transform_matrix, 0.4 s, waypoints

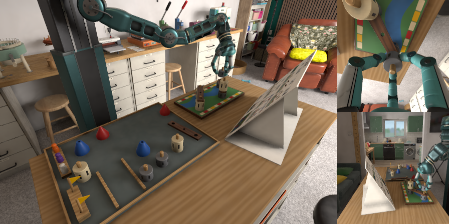R 545 373 107, 1 0 -100, -86 51 -1, 35, tips 0 -25 152, 22 13 152, -23 13 152. Base. Camera 829 -546 470, -47 68 -56, 83 56 -2
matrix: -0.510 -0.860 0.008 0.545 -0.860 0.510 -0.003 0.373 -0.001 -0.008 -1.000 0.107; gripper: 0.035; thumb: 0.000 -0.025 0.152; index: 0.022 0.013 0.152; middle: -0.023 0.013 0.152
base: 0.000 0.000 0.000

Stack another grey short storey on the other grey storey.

matrix: -0.510 -0.860 -0.001 0.545 -0.860 0.510 0.000 0.373 0.000 0.001 -1.000 0.098; gripper: 0.020; thumb: 0.000 -0.017 0.149; index: 0.014 0.009 0.149; middle: -0.014 0.007 0.148
